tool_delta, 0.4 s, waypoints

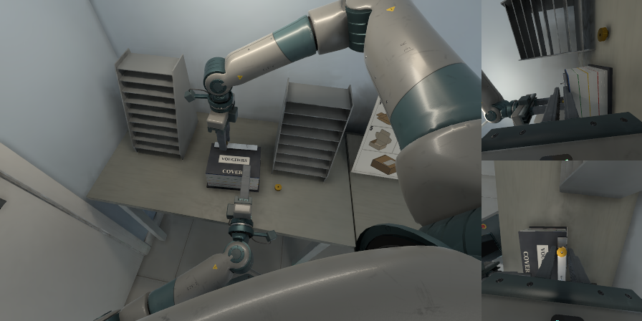R -55 592 475, 0 100 0, 24 0 97, 30. L 19 602 367, 9 -1 100, 0 100 1, 10. Base. Camera 712, 0 83 56, 100 0 0

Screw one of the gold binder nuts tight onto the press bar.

R500499500500499500490 L500503499499499500501 B500500500
